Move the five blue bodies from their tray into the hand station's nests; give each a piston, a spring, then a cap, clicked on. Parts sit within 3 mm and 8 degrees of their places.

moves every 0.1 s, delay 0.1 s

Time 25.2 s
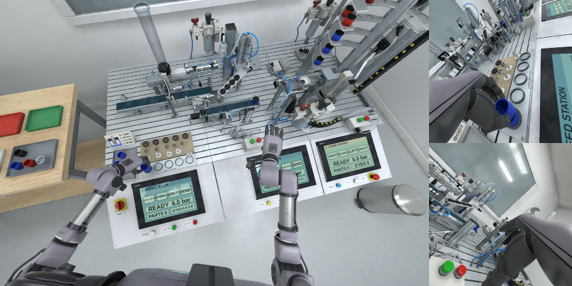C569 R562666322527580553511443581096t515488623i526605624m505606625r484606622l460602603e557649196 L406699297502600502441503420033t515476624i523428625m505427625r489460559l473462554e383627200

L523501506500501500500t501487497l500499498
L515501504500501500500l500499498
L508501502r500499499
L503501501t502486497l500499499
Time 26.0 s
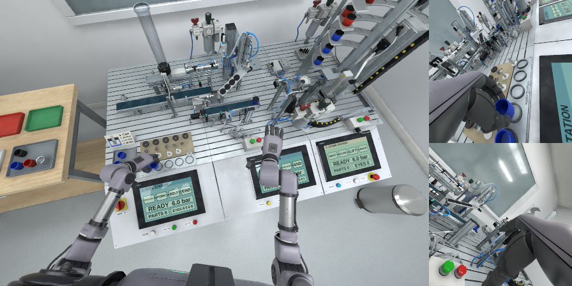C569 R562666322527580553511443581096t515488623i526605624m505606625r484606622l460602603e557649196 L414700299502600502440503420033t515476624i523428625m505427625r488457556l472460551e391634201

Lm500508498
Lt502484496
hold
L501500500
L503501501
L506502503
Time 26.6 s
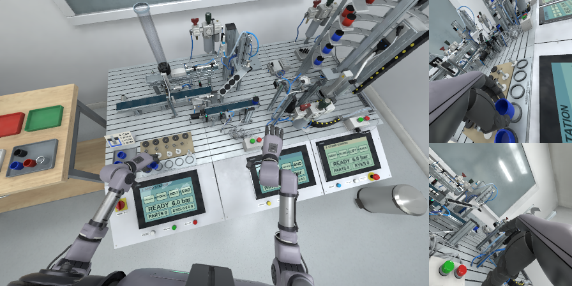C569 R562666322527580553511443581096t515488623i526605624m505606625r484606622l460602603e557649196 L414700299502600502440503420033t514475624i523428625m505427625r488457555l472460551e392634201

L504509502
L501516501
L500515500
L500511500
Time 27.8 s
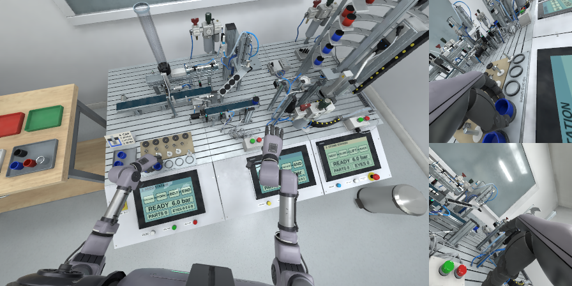C569 R562666322527580553511443581096t515488623i526605624m505606625r484606622l460602603e557649196 L416709299502600502440503420033t514476624i523428625m505427625r488457555l472460551e398639203

hold
Li500499500m500499500
Lt500501500i500499500m500499500
Lt500503500i500497500m500497500
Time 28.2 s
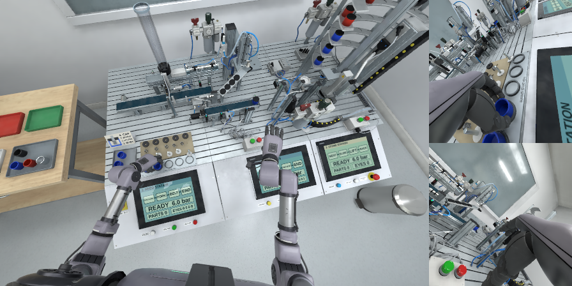C569 R562666322527580553511443581096t515488623i526605624m505606625r484606622l460602603e557649196 L416709299502600502440503420037t514477624i523426625m505425625r488457555l472460551e398639203

Lt500507500i500496500m500495500r500501503l500501502
Lm500497500r500501505l500501504
Lt501503500i500499500r500501506l500501504
Lt501501500m500502500r500501506l500501505
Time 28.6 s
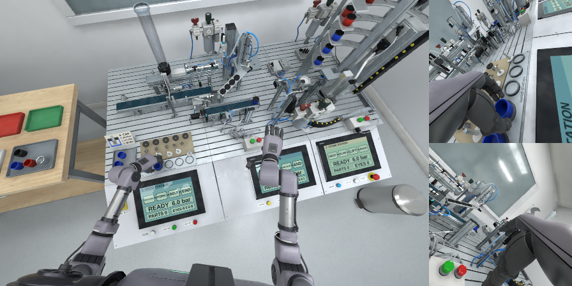C569 R562666322527580553511443581096t515488623i526605624m505606625r484606622l460602603e557649196 L416709299502600502440503420047t514483624i523422625m505421625r488458559l473461554e398639203

Lr500501505l500501504
Ll500501503
Lr500501502l500501502
L499499500t500502500i500499500m500498500
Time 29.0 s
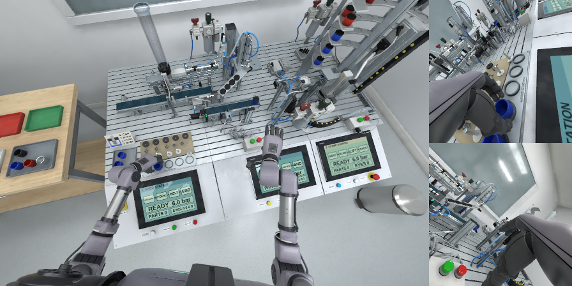C569 R562666322527580553511443581096t515488623i526605624m505606625r484606622l460602603e557649196 L416709299502600502440503420046t515484624i523423625m505423625r489460565l473462559e398639203

L499494500
L498487499m500499500
L487485497i500499500
L472487495
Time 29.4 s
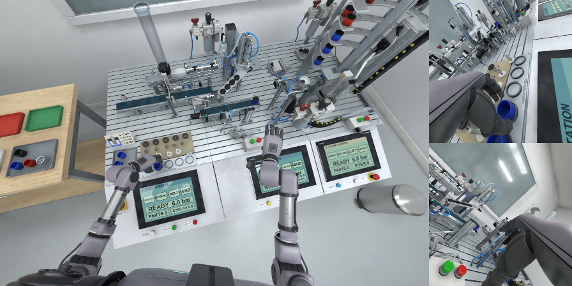C569 R562666322527580553511443581096t515488623i526605624m505606625r484606622l460602603e558649196 L414705299501600502440503420049t515485624i523422625m505421625r489460566l473463559e394636202

L459492492
L452496491
L449498490
L449500491
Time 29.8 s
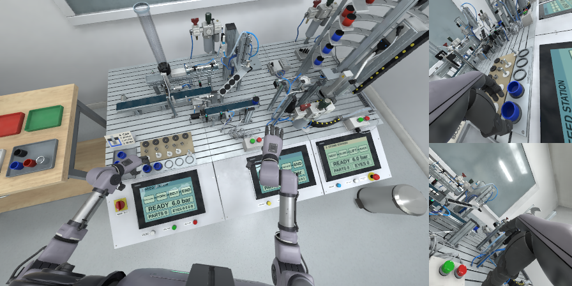C569 R562666322527580553511443581096t515488623i526605624m505606625r484606622l460602603e558649196 L394702295502600502439503420049t515485624i523421625m505421625r489460566l473463559e375620203

L448501490
L450500490
L452500491
L457501492
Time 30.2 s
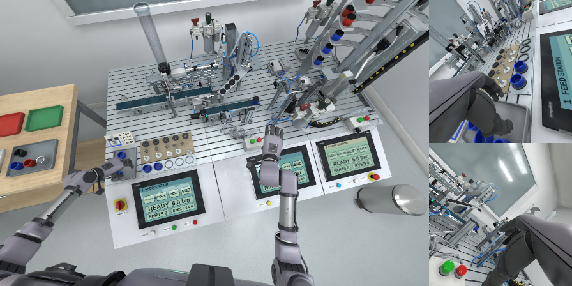C569 R562666322527580553511443581096t515488623i526605624m505606625r484606622l460602603e558649196 L372703291501600503440503420049t515485624i523421625m505421625r489460566l473463559e364606208

L468501494
L476502495
L485503497
L492503498
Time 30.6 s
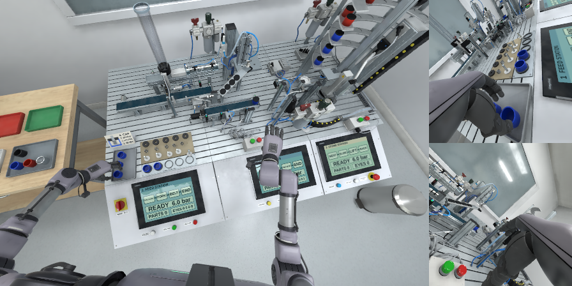C569 R562666322527580553511443581096t515488623i526605624m505606625r484606622l460602603e558649196 L361703289502600502440503420049t515485624i523421625m505421625r489460566l473463559e363604212

L497502499
hold
hold
L500501500
hold
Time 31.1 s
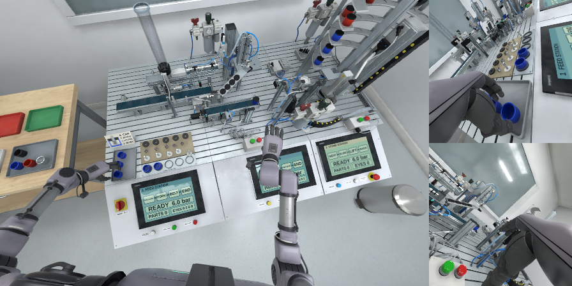C569 R562666322527580553511443581096t515488623i526605624m505606625r484606622l460602603e557649196 L360704289502600502439503420049t515485624i523421625m505421625r489460566l473463559e363604212

L500500500
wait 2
L500506500
L500511501
L501513501
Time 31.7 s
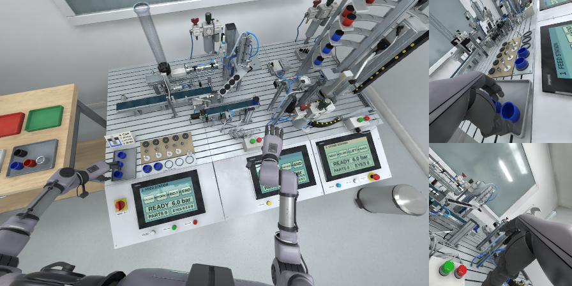C569 R562666322527580553511443581096t515488623i526605624m505606625r484606622l460602603e557649196 L360706289502600502440503420049t515485624i523421625m505421625r489460566l473463559e365607212

L500511501t500498500i500501500m500502500
L500508500t500495500i500505500m500505500
L500505500t500495500m500505500
Lt500495500i500504500m500505500
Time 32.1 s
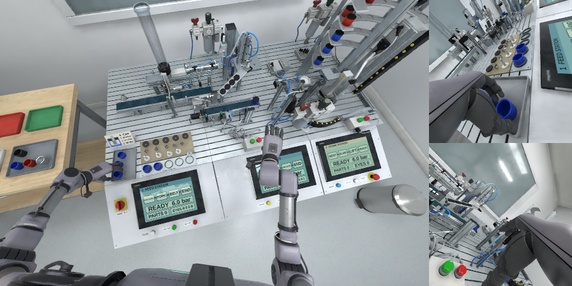C569 R562666322527580553511443581096t515488623i526605624m505606625r484606622l460602603e557649196 L360710289502600502440503420043t515482624i523424625m505425625r489460566l473463559e367612213

Lt500496500i500504500m500505500
Lt500496500i500504500
Lt500499500i500499500m500501500
Lt500493499i500501500m500502499r500500499l500500499
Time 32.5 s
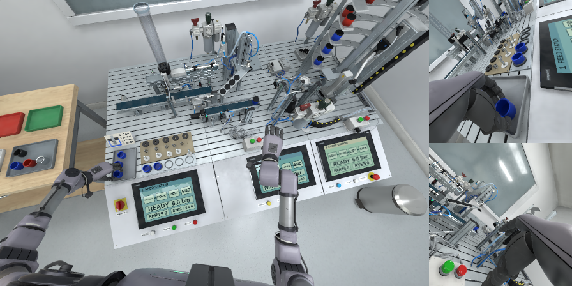C569 R562666322527580553511443581096t515488623i526605624m505606625r484606622l460602603e557649196 L360710289502600502440503420036t515479625i523428625m505429625r489460566l473463559e368612213

Lt501486497i500505499m500505498r500500497l500500497
L500499500t501483496i499508498m500508497
L500493500t501485496r500500497l500500497
L501486500t501484496i499509498m500510497r500500497
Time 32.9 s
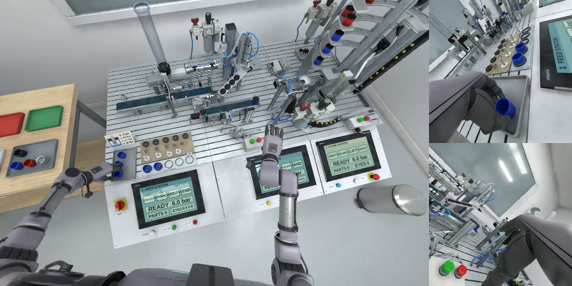C569 R562666322527580553511443581096t515488623i526605624m505606625r484606622l460602603e558649196 L360710289502600502440503420033t515477624i523428625m505429625r489460563l473463557e367610213

L507480502r500500497l500500498
L517478504m500509498r500500497l500500498
L532482506r500499497l500499498
L543490508
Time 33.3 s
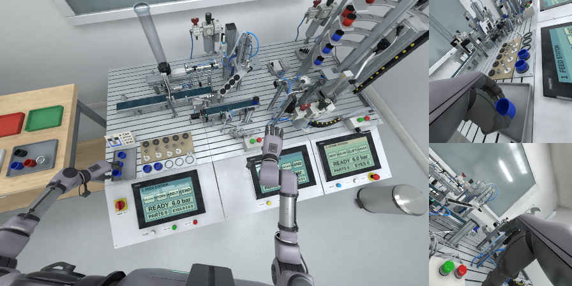C569 R562666322527580553511443581096t515488623i526605624m505606625r484606622l460602603e558649196 L365701290501600502440502420033t515477624i523428625m505429625r489460559l473463554e362601210

L548496510500501499500
L549499511r500499498l500499498
L549499511500500500500
L549500510
